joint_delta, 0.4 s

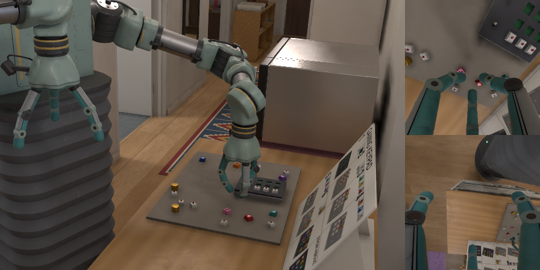R joints 109 39 -89 130 -106 111 146, 354 -144 319, 0 0 -100, 0 100 0, 142, tips 0 -82 147, 71 41 147, -71 41 147. L joints 63 49 -74 100 -142 106 97, 485 282 76, 0 0 -100, 15 99 0, 28, tips 0 22 147, 19 -11 147, -19 -11 147. Torso joints 502. Base. Camera 1136 -648 690, -59 71 -38, 76 65 4

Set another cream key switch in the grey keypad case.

R500500501501500500501500 L486399499469449526635501t500500500i500500500m500500500 B500500500
